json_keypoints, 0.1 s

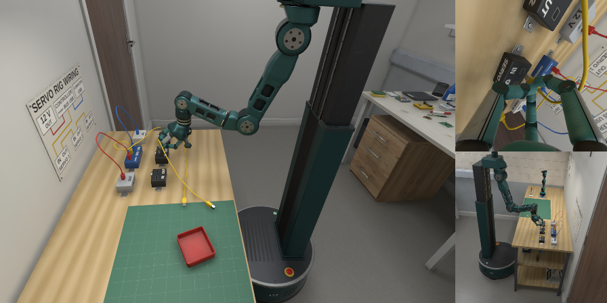R 549 -45 80, 68 7 -73, 72 8 69, 5, tips 0 3 142, 13 7 151, -13 7 151. Base. Camera 324 857 701, -6 -82 -57, -100 3 6
{"arm": {"points": [467.2, -53.6, 167.8, 539.9, -46.2, 71.8, 558.1, -44.3, 88.9], "thumb": [0.0, 2.9, 141.9], "index": [12.8, 7.4, 150.9], "middle": [-12.8, 7.4, 151.1]}, "base": [0.0, 0.0, 0.000]}

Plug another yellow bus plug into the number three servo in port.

{"arm": {"points": [467.8, -52.2, 160.4, 531.1, -47.2, 55.7, 566.8, -43.6, 88.8], "thumb": [0.0, 12.7, 134.9], "index": [-24.2, -13.6, 117.7], "middle": [24.3, -13.7, 117.9]}}
